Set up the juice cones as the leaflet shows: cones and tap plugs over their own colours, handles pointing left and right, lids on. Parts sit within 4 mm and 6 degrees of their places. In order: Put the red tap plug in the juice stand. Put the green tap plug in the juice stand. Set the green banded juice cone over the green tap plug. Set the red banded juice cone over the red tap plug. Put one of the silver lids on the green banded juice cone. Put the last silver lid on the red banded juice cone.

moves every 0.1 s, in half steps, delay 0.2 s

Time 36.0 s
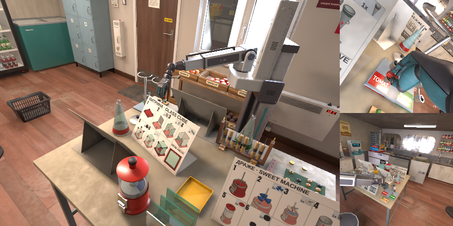C534 R496683583501600492441494419013t516533621i522561623m504561623r488556620l472557608e533629615

R522464541507524498500t500489501i499512500m500511500r500515500l499515499
R522476541509532496500t500489501i500511500m500511500r500510500l499516498
R514490533509536496500t500490501i500510500m500510500r500511500l501511498
R510500525507536498500l501508498
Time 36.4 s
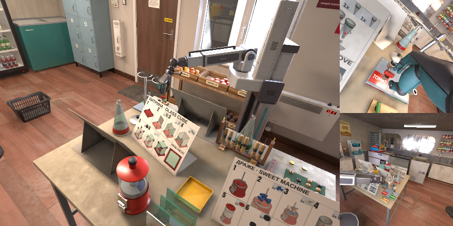C534 R499675589501600495432498426038t515521622i521574623m504574623r488573620l471574608e540622618

R508508525507536498500
R506514524507538498500
R502518523505538497500
R501522521503536497500l500499501
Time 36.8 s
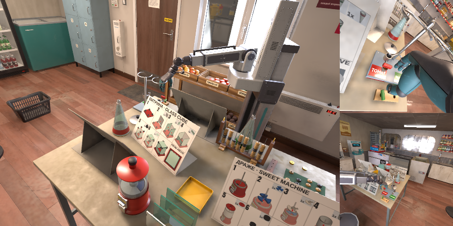C534 R502676594503600500415502447054t515513623i521582623m504582623r488582620l472584606e547621616

R499524518501538498500
R497522518500538500500l500499500
R497522518502538501500l500501500
R497526518501538502500
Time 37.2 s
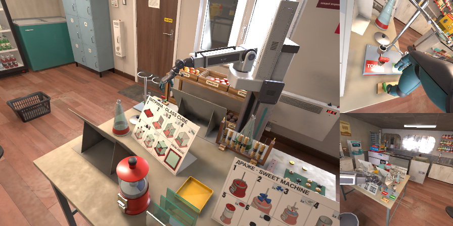C534 R502680598505600500404505472054t515513622i521582623m504582623r488582620l472583606e550625614

R499526518501538504500
R499526518501538504500
R499526518501538502500
R500528516501534502500
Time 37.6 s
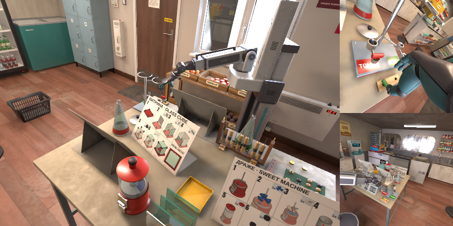C534 R502685602503600499400503500054t515513622i521582623m504582623r488582620l472584606e552629611

R503532513501532502500
R501536511501524502500
R500536508502514501500
R499526504
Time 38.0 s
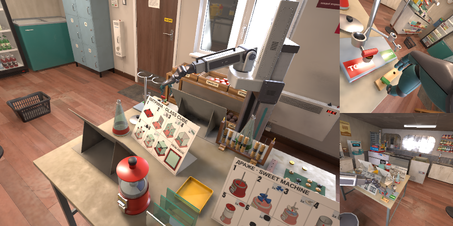C534 R502692605501600499403501524054t515513622i521582623m504582623r488582620l472584606e553635608

R499510502500502500500
hold
R499500502
hold
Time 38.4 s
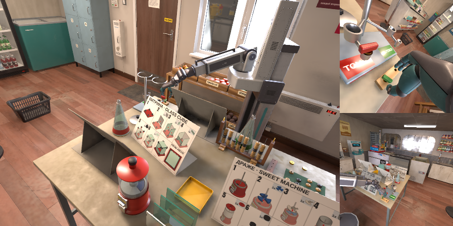C534 R502696605500600500404500528054t515513622i521582623m504582623r488582620l472584606e552638607

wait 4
R500500500
hold
hold
hold
R499510502t500503500m500497500r500498500l500497501
R499522502t500507500i500497500m500494500r500494500l500494501
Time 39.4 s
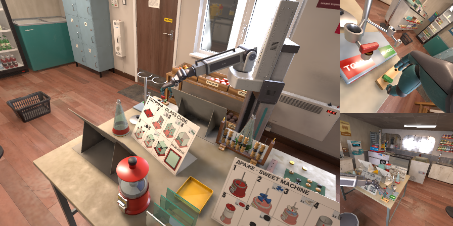C534 R502696605500600500404500528054t515513622i521582623m504582623r488582620l472584606e553638607

R498530501t500510500i500493500m500491500r500491500l500491502
R498530501t499510500i500491500m500489500r500489500l500490501
R498530499i500492500m500489500r500489500l500491501
R500528500i500492500m500489500r500489500l500490500
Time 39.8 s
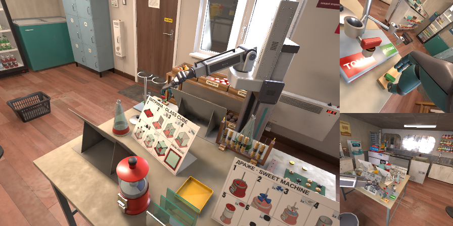C534 R502701605500600500404500528038t515522623i521576623m504573623r488573620l472575608e552643607

R499524502t500505500i500491500m500489500r500489500l500490500
R499516502t500508499i500490499m500495500r500493499l501491500
R499510502t500510499i500492499m500495500r500495499
Rt500506500i500494499
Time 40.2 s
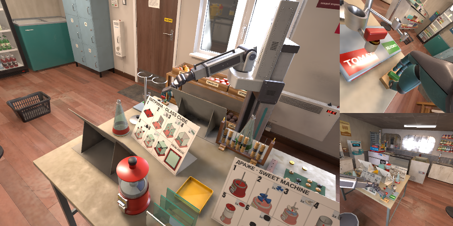C534 R502706605500600500404500528020t515528623i521565623m504560623r488560620l472563608e552647607

Rt500504500r500499500l500499500
Rt500504500
Rt500500499
Ri500501500
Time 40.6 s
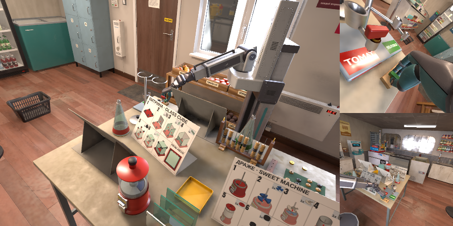C534 R502707605500600500404500528010t515534622i521560622m504558623r488558619l473560608e552647607

Rt501509497i500498500m500496499r500496500l500496500
Rt502519493i499494498m500494497
Rt503525490i499489497m500492496r500497500
Rt502522491i499488497m500491496
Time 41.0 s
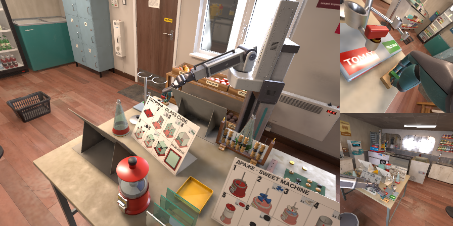C534 R502707605500600500404500528008t515537621i521561622m504558624r488556619l472557608e552647607

Rt502520491i500487496
Rt501518492
Rt501515493i500491497m501491496
Rt501513494i500490497m501492496
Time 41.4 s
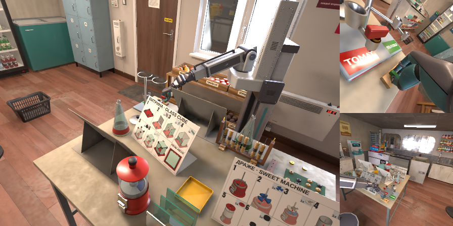C534 R502707605500600500404500528006t515538621i521561622m504559624r488555619l473556607e552647607

Ri499491498
R498496501t501517493i499489497m500491496
R499474502t501519492i499488497
R498450501500498500500t501520491i500487496m501490496r500499500
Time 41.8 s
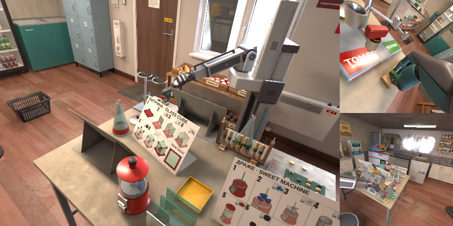C534 R502707605500600500404500528007t515538621i521561622m504558623r488555619l473556607e552647607

R492434500501486498500m501490496
R482432499499474498500
R473444499499468498500
R471460501501464498500
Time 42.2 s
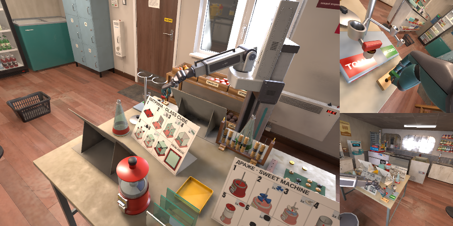C534 R500694604501600500402501519007t515538621i521560622m504558624r488554619l473556607e551637609

R469468500501462498500
R469470500499462498500
R469470500499464498500
R469468500500464500500
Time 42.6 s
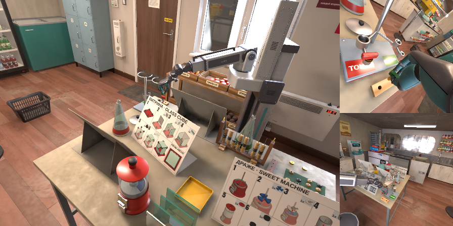C534 R494687603503600501400503493007t515538621i521560622m504558624r487554619l473556607e544630614

R471470501498462499500
R471470501498462499500
R470474502498462499500
R468474502498462499500
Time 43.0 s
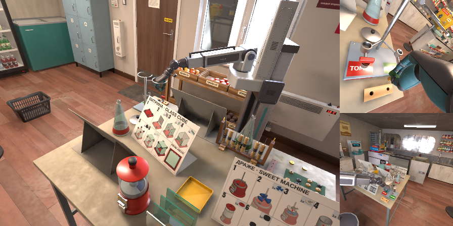C534 R488680603504600501406504466007t515538621i521560622m504558624r487554619l473556607e536625619

R468480504498464499500
R464484503498464501500
R458488501498462501500
R454494502496464501500
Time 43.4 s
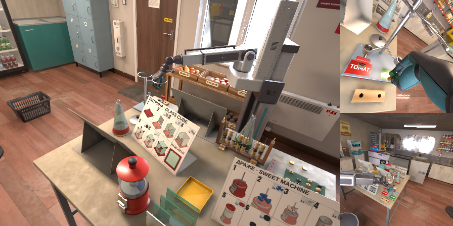C534 R482676603503600501419503442007t515538621i521560622m504558624r487554619l473556607e525622624

R451500504498466501500
R449504505497470503500
R457506505497478503500m501489495
R468506504498486501500
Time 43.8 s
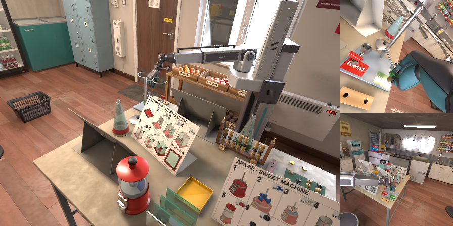C534 R471676603501600500436501424007t515538621i521560622m504558624r487554619l473556607e511622628

R483504502499492502500
hold
hold
R501498502
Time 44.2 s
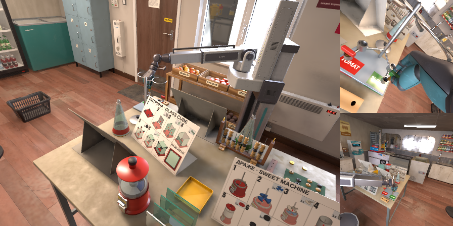C534 R467677603500600500441500419007t515538621i521560622m505558624r487554619l473556607e505623629

hold
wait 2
R499502502498498499500
R502506501498492501500
R504510501497488505500
